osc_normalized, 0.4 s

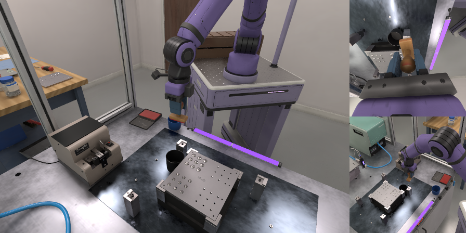R 643 -516 229, 0 0 -100, -79 61 0, 30. Camera 1199 -633 573, -81 15 -56, 18 98 1

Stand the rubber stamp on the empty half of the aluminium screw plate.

[0.520, 0.159, -0.014, 0.000, 0.000, 0.000, 0.53]
